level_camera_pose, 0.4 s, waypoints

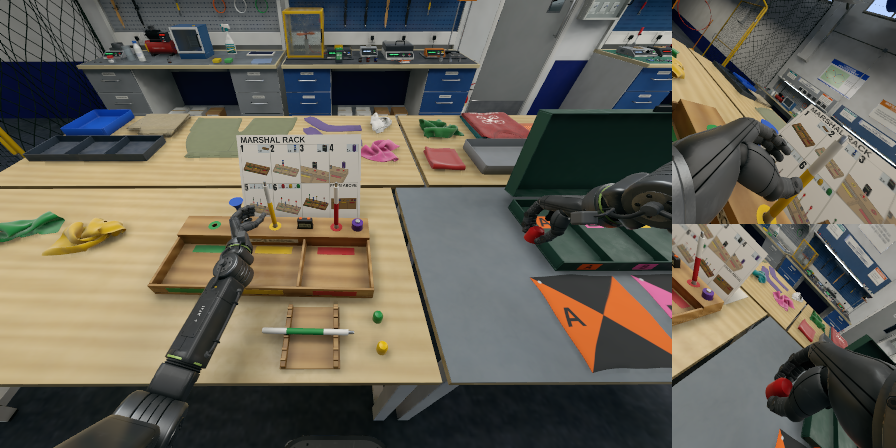R 397 362 333, 0 100 0, -4 0 100, 18, tips 14 24 104, 20 54 105, 5 54 105, -9 36 47, -19 35 43. L -230 482 528, 52 8 85, 85 8 -52, 30, tips 13 -18 105, 18 -61 106, 3 -60 105, -10 -62 102, -23 -63 92. Base. Head 0 45. Camera 639, 0 71 71, 100 0 0
R599591333500600500496500600018t500500500i500500500m500500500r500500500l500500500 L442620382552508585585508448030t500500500i500500500m500500500r500500500l500500500 B500500500 E500500

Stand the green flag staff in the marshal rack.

R599590333500600500496500600003t501516495i499494498m500490496 L450618363574542553557503418030
